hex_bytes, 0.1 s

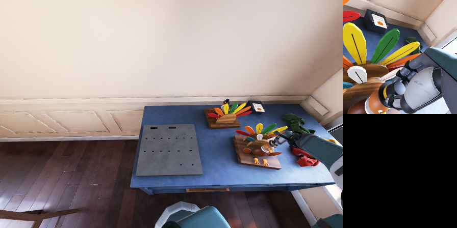R 624 628 309, -5 99 9, 78 -2 63, 20, tips 16 28 124, 21 63 125, 4 63 125. Base. Head 70 50. Camera 855, 0 77 64, 100 0 0

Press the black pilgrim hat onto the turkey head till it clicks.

800800800800800800F21800800800800800800800800800800800800800800
